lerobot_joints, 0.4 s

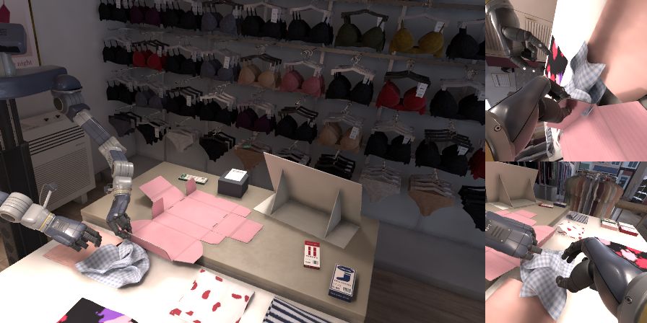R joints 51 72 -91 70 97 -31 7, 652 -194 96, 10 51 -85, 98 10 18, 37, tips 15 21 125, 24 73 125, 6 73 125, -10 40 66, -21 39 60. L joints -2 57 -45 47 52 -48 -71, 682 -66 52, 57 5 -82, -5 100 2, 0, tips 12 -41 124, 23 -51 124, 3 -56 125, -10 -41 57, -21 -40 53. Torso joints 610. Base. Camera 1460 -783 820, -40 82 -41, 88 46 7
{"right_j1.pos": 50.7, "right_j2.pos": 71.9, "right_j3.pos": -90.7, "right_j4.pos": 69.6, "right_j5.pos": 97.2, "right_j6.pos": -31.1, "right_j7.pos": 7.3, "right_grip.pos": 39, "right_thumb_x.pos": 15.1, "right_thumb_y.pos": 20.6, "right_thumb_z.pos": 124.6, "right_index_x.pos": 23.8, "right_index_y.pos": 72.9, "right_index_z.pos": 125.1, "right_middle_x.pos": 6.4, "right_middle_y.pos": 73.0, "right_middle_z.pos": 125.3, "right_ring_x.pos": -9.9, "right_ring_y.pos": 40.3, "right_ring_z.pos": 65.9, "right_little_x.pos": -21.4, "right_little_y.pos": 39.3, "right_little_z.pos": 59.8, "left_j1.pos": -2.1, "left_j2.pos": 57.5, "left_j3.pos": -45.5, "left_j4.pos": 47.5, "left_j5.pos": 52.1, "left_j6.pos": -48.0, "left_j7.pos": -70.8, "left_grip.pos": 0, "left_thumb_x.pos": 12.4, "left_thumb_y.pos": -40.8, "left_thumb_z.pos": 123.6, "left_index_x.pos": 23.3, "left_index_y.pos": -50.9, "left_index_z.pos": 124.1, "left_middle_x.pos": 3.4, "left_middle_y.pos": -56.0, "left_middle_z.pos": 125.1, "left_ring_x.pos": -9.6, "left_ring_y.pos": -41.0, "left_ring_z.pos": 57.4, "left_little_x.pos": -21.3, "left_little_y.pos": -40.1, "left_little_z.pos": 52.5, "t1.pos": 610.3, "forward.pos": 0.0, "left.pos": 0.0, "turn_left.pos": 0.0}

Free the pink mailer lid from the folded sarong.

{"right_j1.pos": 50.7, "right_j2.pos": 71.8, "right_j3.pos": -90.7, "right_j4.pos": 69.5, "right_j5.pos": 97.2, "right_j6.pos": -31.2, "right_j7.pos": 7.3, "right_grip.pos": 39, "right_thumb_x.pos": 15.3, "right_thumb_y.pos": 20.6, "right_thumb_z.pos": 124.6, "right_index_x.pos": 23.6, "right_index_y.pos": 72.1, "right_index_z.pos": 125.9, "right_middle_x.pos": 6.5, "right_middle_y.pos": 73.3, "right_middle_z.pos": 124.9, "right_ring_x.pos": -9.9, "right_ring_y.pos": 40.4, "right_ring_z.pos": 65.3, "right_little_x.pos": -21.2, "right_little_y.pos": 39.3, "right_little_z.pos": 59.9, "left_j1.pos": 3.8, "left_j2.pos": 51.4, "left_j3.pos": -40.1, "left_j4.pos": 50.7, "left_j5.pos": 67.2, "left_j6.pos": -44.3, "left_j7.pos": -83.2, "left_grip.pos": 0, "left_thumb_x.pos": 20.1, "left_thumb_y.pos": -66.9, "left_thumb_z.pos": 111.6, "left_index_x.pos": 20.7, "left_index_y.pos": -40.5, "left_index_z.pos": 119.2, "left_middle_x.pos": 5.6, "left_middle_y.pos": -41.0, "left_middle_z.pos": 117.2, "left_ring_x.pos": -10.2, "left_ring_y.pos": -43.5, "left_ring_z.pos": 55.3, "left_little_x.pos": -21.4, "left_little_y.pos": -41.5, "left_little_z.pos": 51.0, "t1.pos": 609.9, "forward.pos": -0.2, "left.pos": 0.1, "turn_left.pos": 0.0}
